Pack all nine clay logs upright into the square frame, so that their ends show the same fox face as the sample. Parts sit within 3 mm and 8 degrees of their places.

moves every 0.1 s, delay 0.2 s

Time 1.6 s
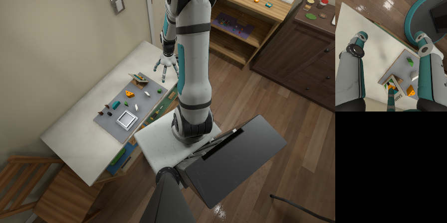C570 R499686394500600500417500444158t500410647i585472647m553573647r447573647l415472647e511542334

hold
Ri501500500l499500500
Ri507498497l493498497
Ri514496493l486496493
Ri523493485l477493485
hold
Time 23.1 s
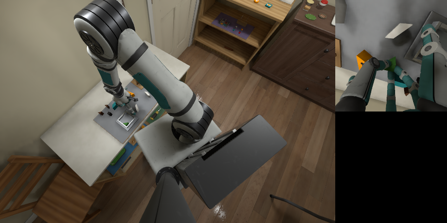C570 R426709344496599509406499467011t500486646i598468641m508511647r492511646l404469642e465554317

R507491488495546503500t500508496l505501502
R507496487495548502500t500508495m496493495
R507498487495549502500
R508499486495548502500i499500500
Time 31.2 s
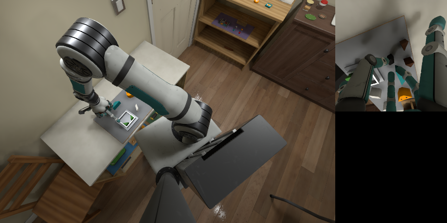C570 R399705326500600500533500594027t500478646i610465632m513517647r488518646l387463629e456559307

R501513500
R501512499
R502509499
R501504500
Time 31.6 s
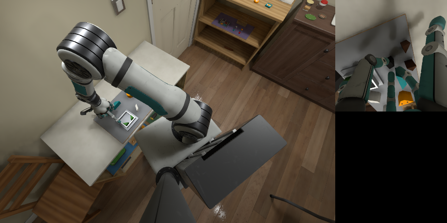C570 R399710326501600500533500594027t500478646i610465632m513517647r488518646l387463629e453562308

hold
hold
hold
Rt500503500i503499497m498497500r501498500
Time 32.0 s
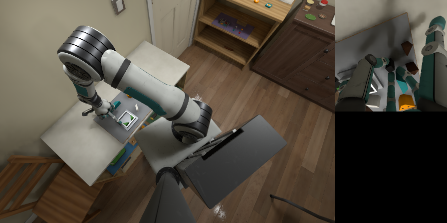C570 R399712326501600500533500594027t500478646i610465632m513517647r488518646l387463629e452564308

Rt500504500m497496500r502497500
Rt500504500m497496500
Rt500504500m497496500r502496500
Rt500504500m497496500r502496500
Rt500505500m497496500r503496500
Rt500501499m499498499r501499499
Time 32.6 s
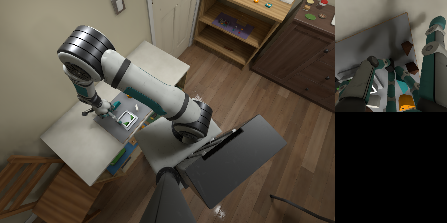C570 R399712326500600500533500594019t500482646i610465632m510514647r489515646l387463629e452564308

Rt500505497i502499498m497496497r503497497l502501502
Rt500508495i498500501m495494495r504494496l506502505
Rt500509495i495501504m496494495r504494496
Rt500509495i494502505m496493496l506502505
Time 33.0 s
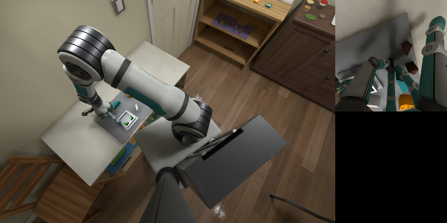C570 R399712326501600500533500594016t500484647i610465632m509512647r490514646l387463629e452564308

R503496499500499500500i496501503l506502505
R506492498500496500500i497501502m497493497l506502505
R513482495499488500500l506502504
R522470491499476500500m497493496l506502504
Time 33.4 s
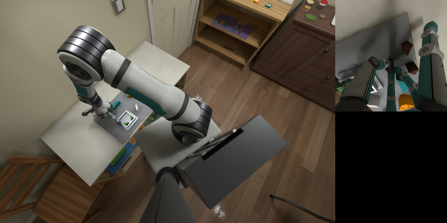C570 R399712326501600500533500594014t500485646i603467638m508512646r491513646l394466635e452564308

R532468486499465500500l507502504
R541477483499456500500i502499498r503494497l507502504
R545488482499452499500l507502504
R545495482499450499500m498493496l506502503
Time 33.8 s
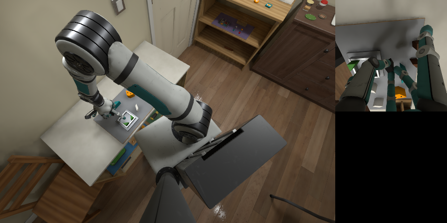C570 R406703323500600500507500600014t500485646i597468642m508512646r491513646l401468640e461553305

R541498483499454499500
R534499487499464499500
R524500491499476500500
R513501496499488500500m496496498l501500501
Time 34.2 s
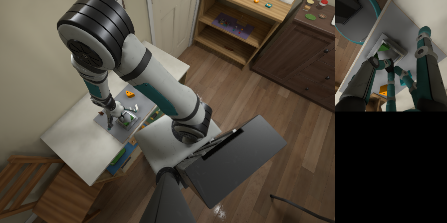C570 R427698315502600499433502574014t500485646i595469643m508511646r491513646l409470644e469544302

R505500499500495499500m496498499r505493496
R502500500500499499500
hold
hold
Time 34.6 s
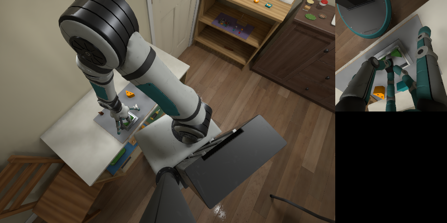C570 R433699313502600499417503556012t500486646i595469643m508508645r489513646l410471645e471543301

Rm496499498r506493495
hold
hold
R502499499500498501500
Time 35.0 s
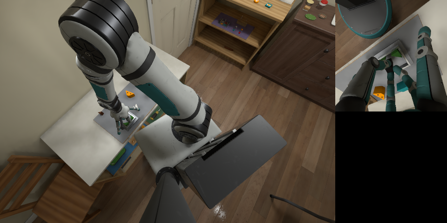C570 R433699313503600499417503556012t500486645i595469643m508509646r489513646l411471645e471543301

R502499499501495502500
R502500498502490503500
R502500498503485504500m495500499r507492495
R502500498504485504500
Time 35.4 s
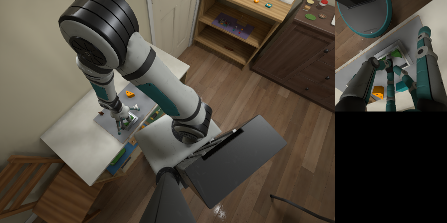C570 R434699313501600499415502553012t500486645i595469643m508509645r489513646l411471645e471543301

R503500498503488503500
R502499499502493502500
R501499500501497501500
Rt499506497r508492494
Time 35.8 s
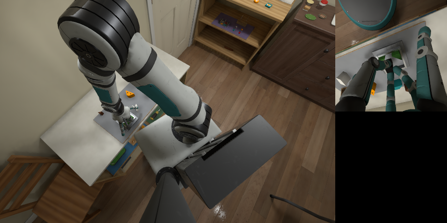C570 R434699312496600504406495534012t500487645i595469643m507510646r489513647l411471645e472542299

hold
hold
R502502499502498501500
R502505499503496502500
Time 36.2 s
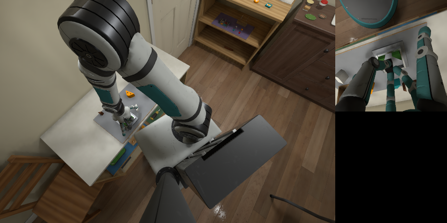C570 R434699312495600504405494532012t500487645i595469643m507510646r489513647l411471645e472542299

R501509499502497502500t499505497r509491493
R501511499501499501500
R501511499
R501510500
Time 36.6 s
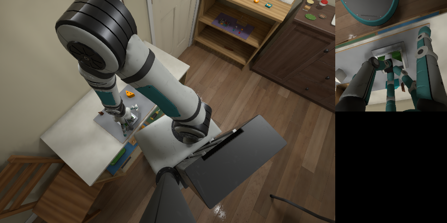C570 R434701312493600507404492528012t500487645i595469643m507510646r489513646l411471645e470543299

R502508500
R503506499
R502505499
R502504499
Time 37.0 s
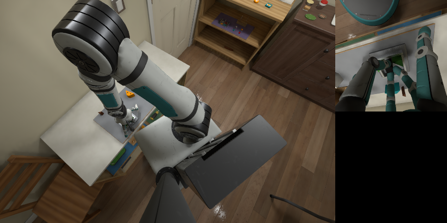C570 R434706312493599507404491528012t500486645i595469643m507510646r489513646l411471645e466546300

R503503499t499505497m496500498r510492493
R503503499
R502503499
R501502499
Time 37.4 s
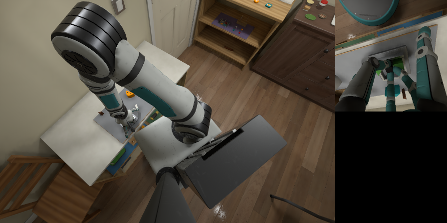C570 R435709311493599507404491528012t500486645i595469643m507510646r489513646l411471645e464548300

hold
R502501500
hold
Rt499505498m496501500r508492495
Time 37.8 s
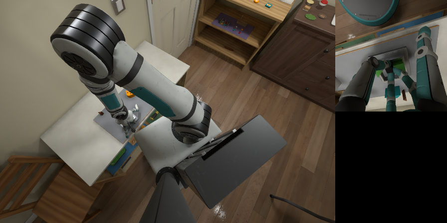C570 R435710311493599507404491528012t500486645i595469643m507510645r490513646l411471645e463549300

hold
hold
R501499500t499504498r509490493
hold
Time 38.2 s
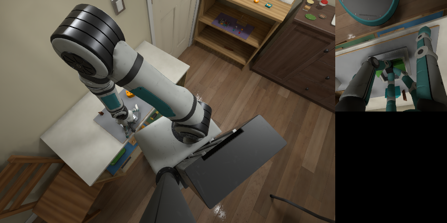C570 R435710311493599507404491528012t500487645i595469643m507511646r490514646l411471645e463549300

hold
hold
R501500500t499503499i503499498m498500499r505494496
R501501499t500501500i501500500m499500500r501499500
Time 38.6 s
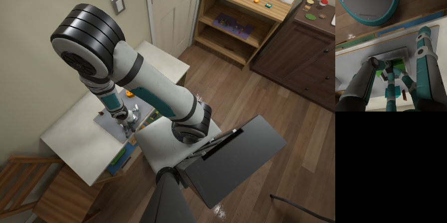C570 R435710311493599507404491528012t500487645i595469643m507511646r491514646l411471645e463549300

Rt500499500m500501500r500501500
Rm501501500r500501500
Rt500499499m501501500r500500499
Rt500498500i499500500m501502500r499500499
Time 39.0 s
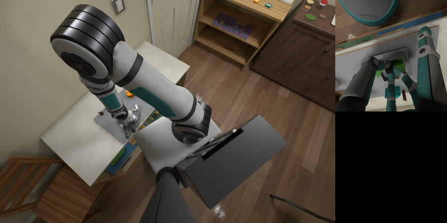C570 R435710311493599507404491528014t500486646i595469643m507511646r490515647l411471645e463549300

Rt500495500i503499498m504505500r497503499l496499498
Ri502499499r497504500
Ri503499498r498503500
Ri504499497m502503501r500500501l495498497
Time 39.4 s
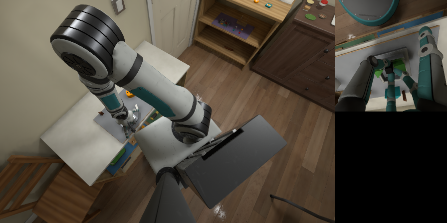C570 R435711311493599507404491528020t500482645i596469642m509514646r488517646l409470645e463549300

Ri504499497l494498497
hold
hold
hold
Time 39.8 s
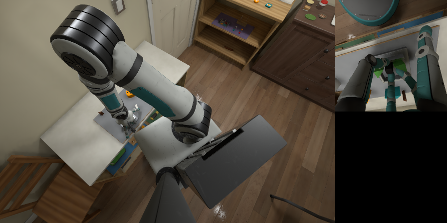C570 R435711311493599507404491528025t500480645i596469642m511517646r487518647l404469642e463549300

R502494500l500500499
R502488501500499500500
R503480503500498500500t500499501i508497494m501500500l494498496
R504475505500497500500i507498495l490497492
R505475509500494499500t500498501i511497491m501500500l489497492
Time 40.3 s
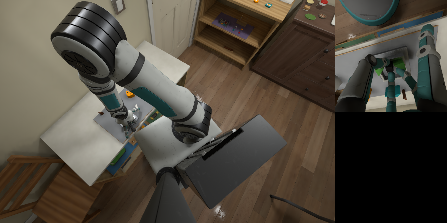C570 R435708311493599507404491527025t500480645i598468641m511517647r488518647l402468641e465547300

R509481516499489497500l495499496
R512489523499484497500i507498494
R514497530498480497500i507497494l496499496
R515504532498479496500l496499496
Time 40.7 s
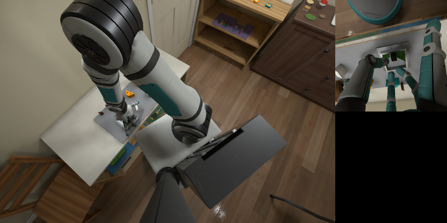C570 R437698316494600506402493518027t500479646i606466635m512517647r488518647l392465634e474540301

R516511531498479496500i503499497
R515514527499482497500l498499498
R512513520499487498500
R507510512500491499500i503499497
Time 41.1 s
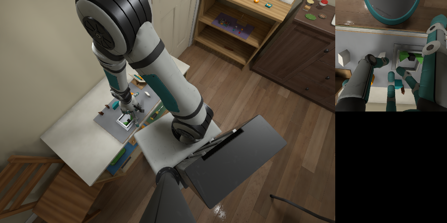C570 R442699327497600502400498491027t500478647i611464631m512517647r488518647l391465633e476542310

R504505505l496499496
R502501501
hold
R501499499500500500500l498499498
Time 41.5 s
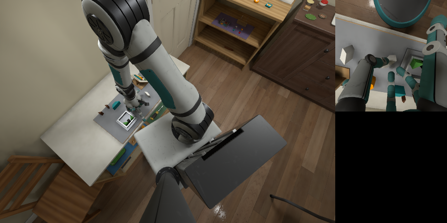C570 R446705335500600500404500473027t500478647i611464631m512517647r488518647l391465633e474546316

hold
R501499500
Rl496499496
hold
R501500500
R501501500l498499498
R501503499
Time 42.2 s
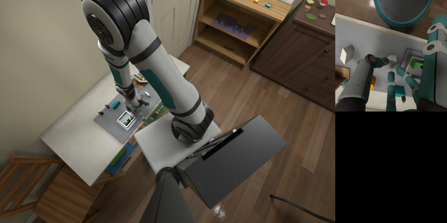C570 R446705335500600500404500473027t500478647i612464630m512517647r488518647l391465633e474546316

R500508499
R500512499l496499496
R502513499
R502511499
